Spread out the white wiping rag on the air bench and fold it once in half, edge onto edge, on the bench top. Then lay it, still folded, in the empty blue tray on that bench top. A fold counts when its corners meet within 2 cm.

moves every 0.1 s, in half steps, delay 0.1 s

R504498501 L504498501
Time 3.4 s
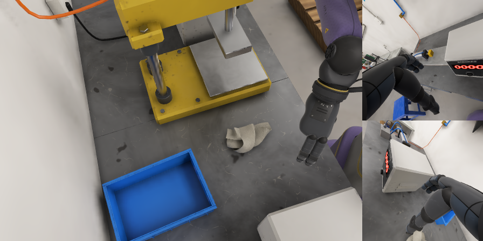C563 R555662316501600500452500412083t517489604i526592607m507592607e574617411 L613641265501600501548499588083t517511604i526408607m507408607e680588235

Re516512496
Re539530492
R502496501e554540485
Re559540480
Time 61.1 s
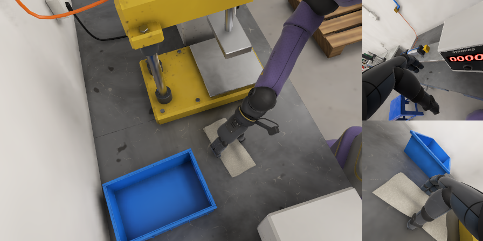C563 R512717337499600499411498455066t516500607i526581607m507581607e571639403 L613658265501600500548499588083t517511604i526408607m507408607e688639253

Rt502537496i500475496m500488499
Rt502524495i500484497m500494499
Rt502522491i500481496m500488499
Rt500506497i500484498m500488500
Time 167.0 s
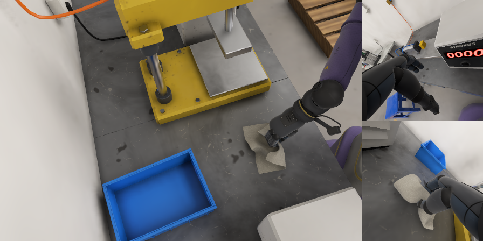C563 R546708335495600499404495472000t517538604i526548606m507548606e608646406 L612664264504600507548492587083t517511604i526408607m507408607e690648264

R485514496495506519500e501506490
R485514496496506515500e501508488
R490518497497504512500e502510486
R496520499498502508500e498506491
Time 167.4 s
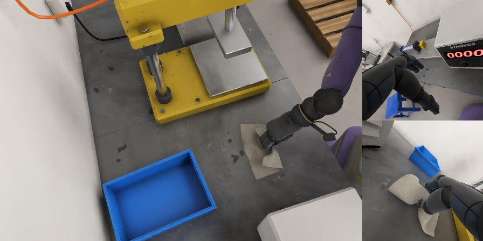C563 R542712334481598496405481477000t517538604i526547606m507548606e608648403 L612665264504600507548492587083t517511604i526408607m507408607e690648264

R500516500e491504496
R502508501e492502500
R502502501e496500499
hold
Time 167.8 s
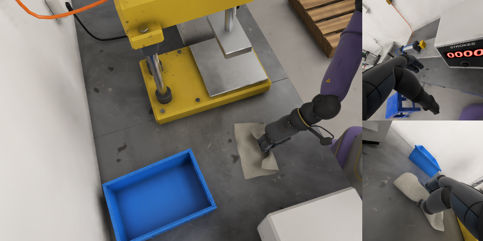C563 R541715334479598495405479477000t517538604i526547606m507548606e607648403 L612665264504600507548492587083t517511604i526408607m507408607e690648264

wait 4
R501498502
hold
hold
hold
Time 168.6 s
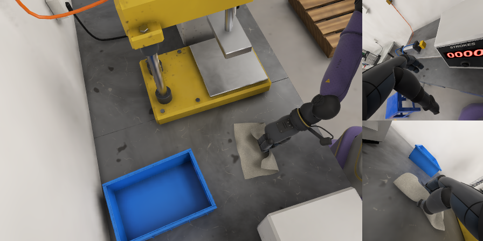C563 R541715334479598495405479477000t517538604i526547606m507548606e607648403 L612664264504600507548492587083t517511604i526408607m507408607e690648264

hold
R498488499502502486500
R496480499505504472500
R496478499508504469500
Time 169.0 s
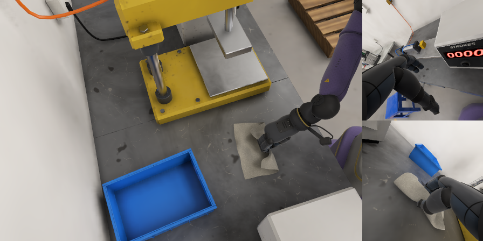C563 R541714334486599496403486478000t517538604i526548606m507548606e601647404 L613664264504600507548492587083t517511604i526408607m507408607e690648264

R498480499509502467500
R498480499507502467500
R496480499507504467500
R496482501507506467500
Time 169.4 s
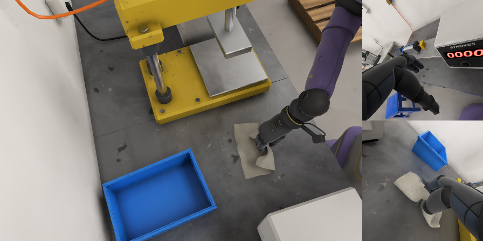C563 R541710334511599502403511480000t517538604i526548606m507548606e590646404 L612664264504600507548492587083t517511604i526408607m507408607e690648264

R494484498507506467500
R494486498506506469500
R492488500506504469500
R484494498506504469500
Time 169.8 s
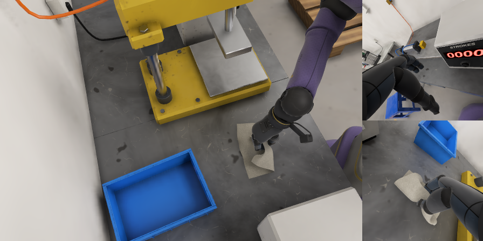C563 R540708334535594505408535485000t517538604i526548606m507548606e581645401 L612664264504600507548492587083t517511604i526408607m507408607e690648264

R476498496504502468500i500476485
R474504495503500474500
R472508497503500482500
R474514497503500490500
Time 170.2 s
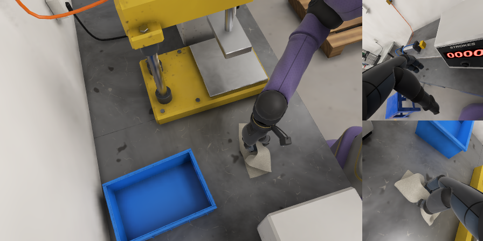C563 R535708333554584508417555487000t517538604i526548606m507548606e572645394 L612664264504600507548492587083t517511604i526408607m507408607e690648264

R478514498
R490508499i500476484
hold
R502498501
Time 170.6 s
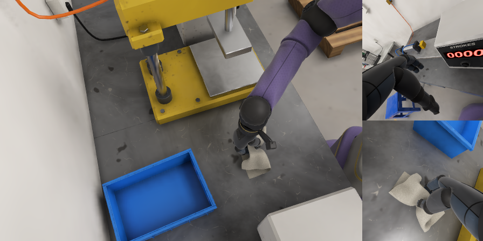C563 R531711333557582509419557488000t517538604i526548606m507548606e570645391 L612664264504600507548492587083t517511604i526408607m507408607e690648264

hold
hold
hold
hold
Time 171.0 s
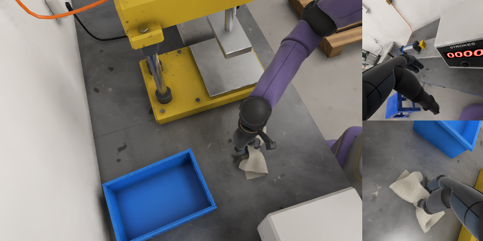C563 R530711333556582509419557488000t517538604i526548606m507548606e570646391 L612664264504600507548492587083t517511604i526408607m507408607e690648264

hold
hold
hold
hold
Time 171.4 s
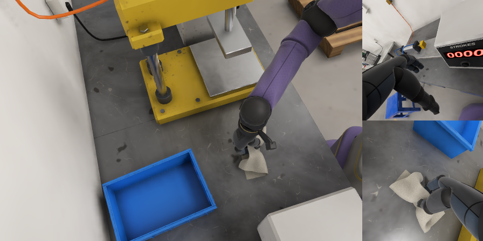C563 R530711333556582508419557488000t517538604i526548606m507548606e570646391 L612664264504600507548492587083t517511604i526408607m507408607e690648264

hold
R510494503496498514500
R516490502495498526500
R520486503494498530500e528496534
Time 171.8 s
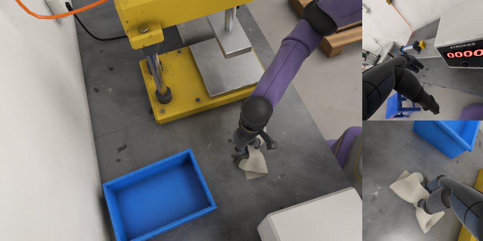C563 R531711333551586508415551486000t517538604i526548606m507548606e573646395 L612665264504600507548492587083t517511604i526408607m507408607e690648264

R520488503494496530500
R522490504494496530500
R524492504494496531500
R526492505494498531500
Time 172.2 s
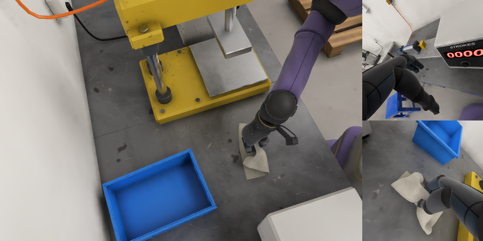C563 R535709333530595505406530483000t517538604i526547606m507548606e581645401 L612664264504600507548492587083t517511604i526408607m507408607e690648264

R528494503495498528500
R518496503497498518500
hold
hold
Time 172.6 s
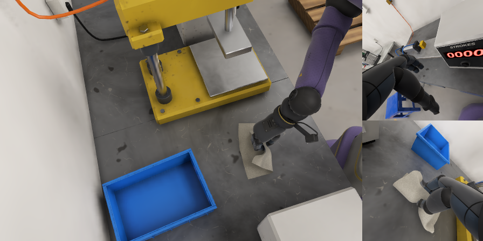C563 R538708334513599502403514481000t517538604i526547606m507547606e588645404 L613664264504600507548492587083t517511604i526408607m507408607e690648264

R502498501
hold
R504496501
hold
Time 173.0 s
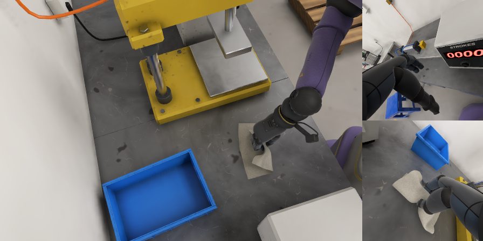C563 R538708334514599503403514481000t517538604i526547606m507547606e588645404 L612664264504600507548492587083t517511604i526408607m507408607e690648264

R496504501503502490500
R486512498504506478500
R480516497503508480500
R480518499502508492500
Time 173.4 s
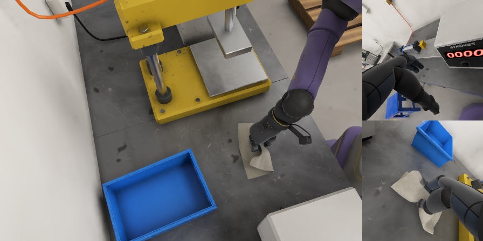C563 R536711333525597504404525485000t517538604i526547606m507548606e583646401 L612664264504600507548492587083t517511604i526408607m507408607e690648264

R484514500500506508500
R488510499496504522500
R490508499496502530500
R492508500495500534500
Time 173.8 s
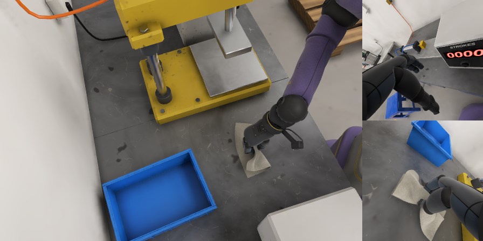C563 R532714333512599502402512488000t517538604i526547606m507547606e587648399 L612664264504600507548492587083t517511604i526408607m507408607e690648264

R496504501495500526500
R500500500499500512500
hold
hold
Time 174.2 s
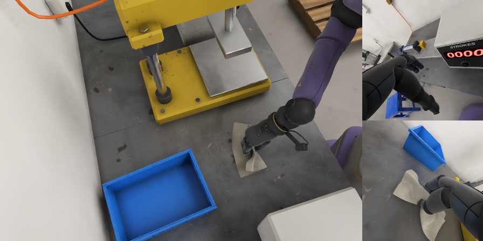C563 R530715333500600501401500488000t517538604i526547606m507547606e591650398 L612664264504600507548492587083t517511604i526408607m507408607e690648264

hold
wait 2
R502502501498502506500
R504508501497504512500t505532479i500477485
R504506501498506516500t503523487i500483490m500492496
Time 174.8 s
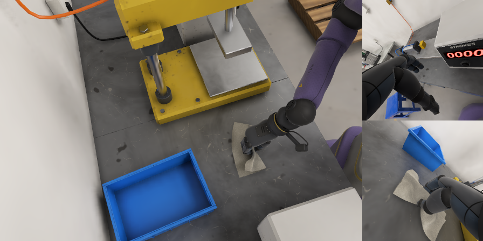C563 R530716333496600499401496489000t517538604i526547606m507547606e593650398 L612664264504600507548492587083t517511604i526408607m507408607e690648264

R502502501498506516500t501505497i500495497m500499499
R498500501500504508500t499485501i500511500m500511500
R496498501501502498500t499489501i500506501m500506501
R492496500500502494500t499478501i500516501m500516501
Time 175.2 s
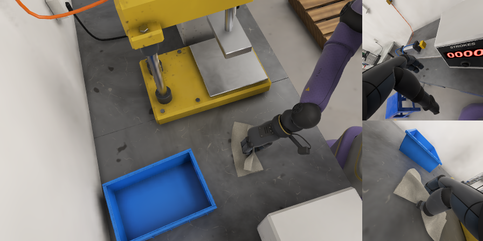C563 R530717333491600499401491492008t517531604i526554606m507554606e596652396 L612664264504600507548492587083t517511604i526408607m507408607e690648264

R494498500t500484501i500506501m500506501
R496498501501500496500t500478499i500511500m500511500
R498500501t500485500i500504500m500504500
R496500501t500481498i500509500m500509500
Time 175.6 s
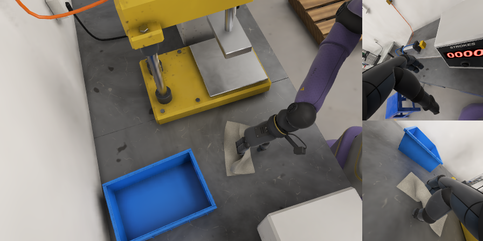C563 R528716332494600500400494493039t517511605i526565607m507565607e594652396 L612664264504600507548492587083t517511604i526408607m507408607e690648264

R496498501501500498500t500484498i500508500m500508500
R496498501t501485498i500509500m500509500
R494494500t500492500i500509500m500509500
R496474501499500498500t500499502i500511500m500511500e483492510
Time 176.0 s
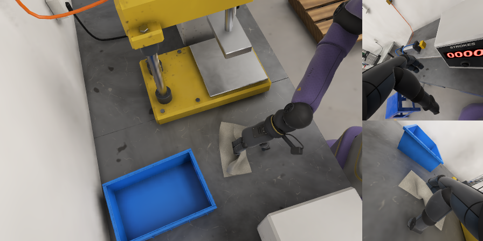C563 R526716333495600500400495493066t517494603i526575607m507575607e592651395 L612664264504600507548492587083t517511604i526408607m507408607e690648264

R496454499500500494500t500496501i500517500m500517500
R496448501502500492500t500494499i500515499m500515499
R498452501502502494500t500495499
R499466502499516496500
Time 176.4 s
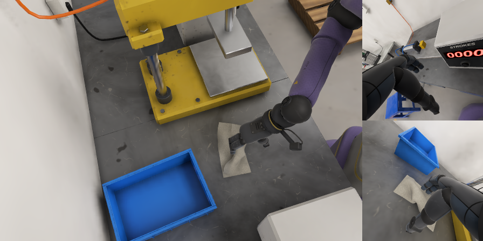C563 R525707333500600500400500493083t517489604i526592606m507592606e588649398 L612664264504600507548492587083t517511604i526408607m507408607e690648264

R501486502501530498500
R501494502500534500500
R502494501499534502500
R503494503500536500500e512518464
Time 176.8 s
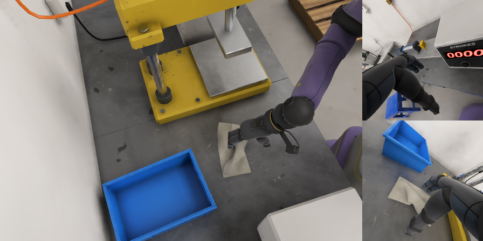C563 R525705333500600500401500517083t517488604i526593606m507593606e592653391 L612664264504600507548492587083t517511604i526408607m507408607e690648264

R503494503500536500500
R501494502502534501500
R502494501502534501500
R502494501499536502500
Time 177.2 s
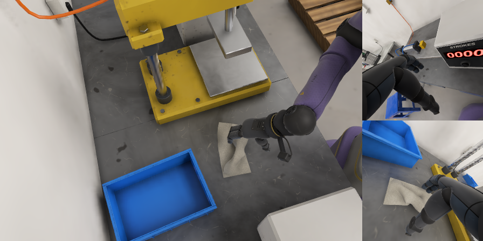C563 R525704333501600500410500543083t517488604i526593606m507593606e594657383 L612664264504600507548492587083t517511604i526408607m507408607e690648264

R503496503500536500500e496508470
R503496503500534500500e481502478
R501494502500534500500
R501494502500536500500e486504474
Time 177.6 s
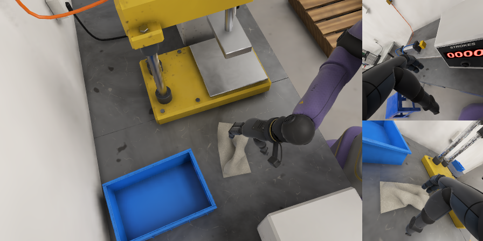C563 R525704334501600500424501565083t517488604i526593606m507593606e592658377 L612664264504600507548492587083t517511604i526408607m507408607e690648264

R503494503500536500500e479500478
R501494502500534500500
R501494502500534500500
R503494503502534501500
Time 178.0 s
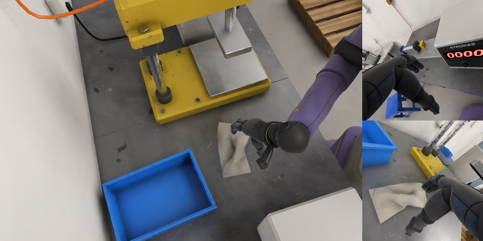C563 R525703334501600500445501583083t517488604i526593606m507593606e590659370 L612664264504600507548492587083t517511604i526408607m507408607e690648264

R503494503502534501500
R501494502500536500500
R501494502500536500500
R503494503500534500500
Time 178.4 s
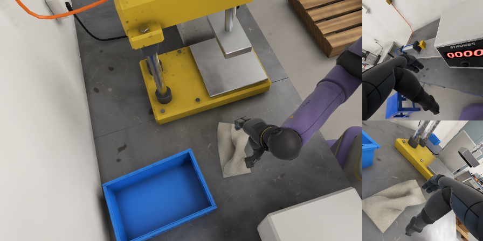C563 R525703334501600500469500595083t517488604i526593606m507593606e589659362 L612664264504600507548492587083t517511604i526408607m507408607e690648264

R503494503500532500500e491498473
R501496502500520500500
hold
hold
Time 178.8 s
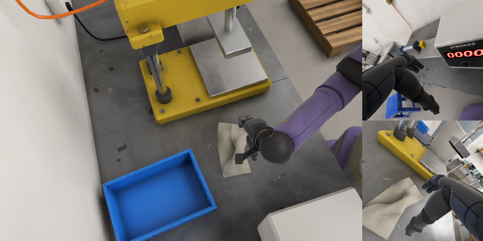C563 R525702335501600500484500599083t517488604i526593606m507593606e588659358 L612664264504600507548492587083t517511604i526408607m507408607e690648264

hold
R499498502499484502500t500512502i500488501m500488501
R495500505499468502500
R494500507502464501500t500513501i500488500m500488500
R494500507502464501500t500512500i500489500m500489500
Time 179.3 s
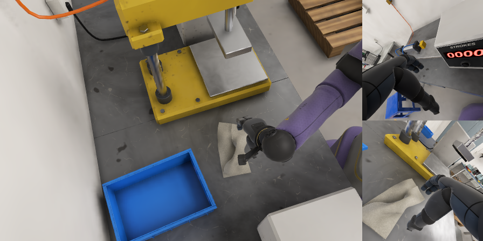C563 R524703335500600500469500595069t517498606i526583607m507583607e589659364 L612664264504600507548492587083t517511604i526408607m507408607e690648264

R494502507499464502500t500511500i500489500m500489500
R492500506499462502500t500512500i500488500m500488500
R495500505500464500500t500501500i500495500m500496500e495494544
R495500505500464500500t500511499i500494499m500497499
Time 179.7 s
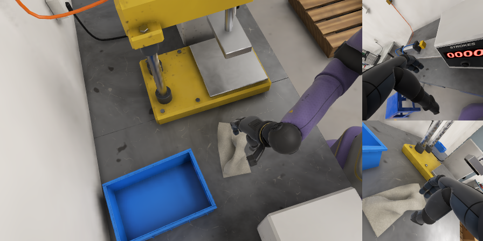C563 R522703336499600501444499583042t517511606i526569607m507569607e589658373 L612664264504600507548492587083t517511604i526408607m507408607e690648264

R494502507500464500500t500502500i500495500m500495500
R494500507499464502500t500503500
R494500507499464502500t501508499i500493499m500496500
R494500507500464500500t502524494i500484495m500491498
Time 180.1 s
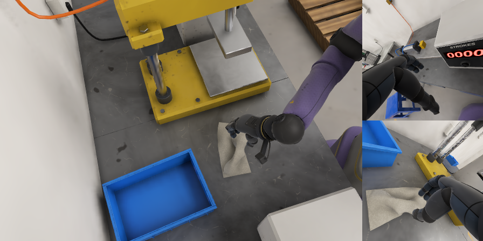C563 R521704338499600501423499564033t517515606i526564607m507564607e588656382 L612664264504600507548492587083t517511604i526408607m507408607e690648264

R494500507500464500500t500499500i500501500m500501500
R494500507499462502500t499492501i500504501m500504501e486478546
R494500507501462502500e482476545
R495500505500464500500e483478541
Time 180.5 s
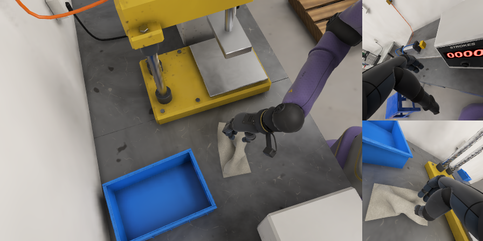C563 R519705339498600501408498540028t517520605i526563606m507563606e585651392 L612664264504600507548492587083t517511604i526408607m507408607e690648264

R495500505500464500500
R494500507499466502500
R497500505499480502500
R501498502500494500500
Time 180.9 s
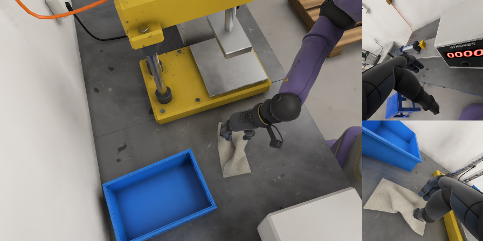C563 R517706340497600500401497516032t517516605i526564607m507564607e583647399 L612664264504600507548492587083t517511604i526408607m507408607e690648264

hold
hold
R507508504501506498500t500496500i500504500m500504500
R513518506499512498500
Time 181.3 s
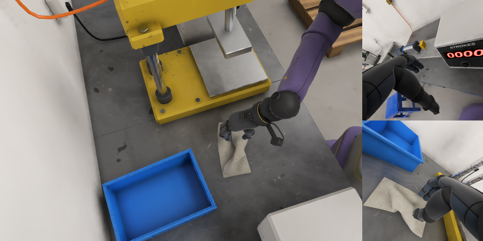C563 R517706340498600500401498515032t517516605i526564607m507564607e583648399 L612664264504600507548492587083t517511604i526408607m507408607e690648264

R514522504499512498500
R512522503
R508524502501502498500
R504520501
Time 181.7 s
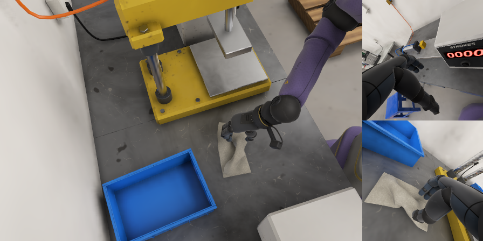C563 R520712341500600500402500522039t516513605i526568607m507568607e585650396 L612664264504600507548492587083t517511604i526408607m507408607e690648264

R502510501
hold
hold
Rt500506500i500495500m500495500
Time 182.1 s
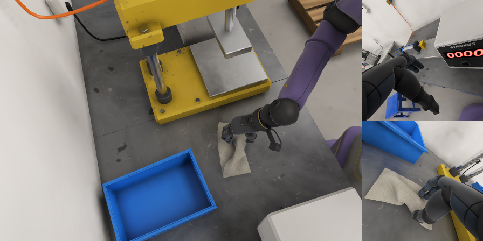C563 R520714341500600500402500522039t516513605i526568607m507568607e586650396 L612664264504600507548492587083t517511604i526408607m507408607e690648264

hold
Ri500495500m500495500
Rt500504500i500495500m500495500
R502498501t500503500i500495500m500495500
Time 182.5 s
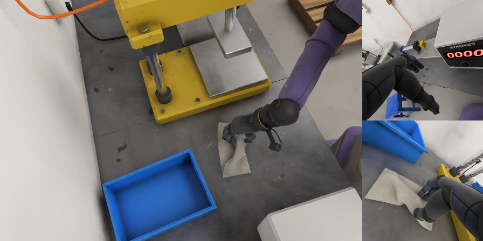C563 R520714341500600500402500522027t517519605i526562607m507562607e586650396 L612664264504600507548492587083t517511604i526408607m507408607e690648264

Rt500503500i500495500m500495500
Rt500503500i500495500m500495500
Rt500504500i500495500m500495500
Rt500504500i500495500m500495500
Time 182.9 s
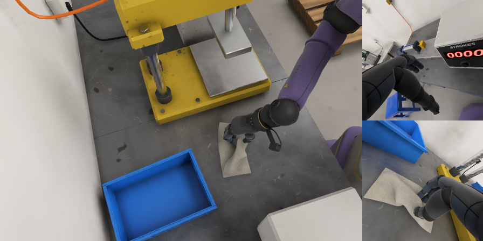C563 R520714341500600500402500522018t517522605i526555607m507555607e586650396 L612664264504600507548492587083t517511604i526408607m507408607e690648264

Rt500504500i500495500m500495500
Rt500504500i500495500m500495500
Rt500504500i500495500m500495500
Rt500504500i500495500m500495500
